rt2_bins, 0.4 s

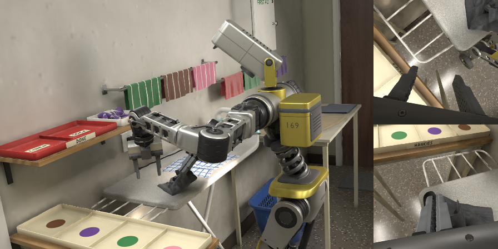R 301 259 973, 29 75 -59, 95 -18 24, 4. L 314 442 1030, 13 -16 -98, -76 -65 1, 60. Base. Camera -568 1483 1513, 55 -80 -24, -84 -54 -10

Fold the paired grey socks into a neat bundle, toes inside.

0 142 120 131 141 164 95 255 128 128 128 128 128 128 117 128 128 128
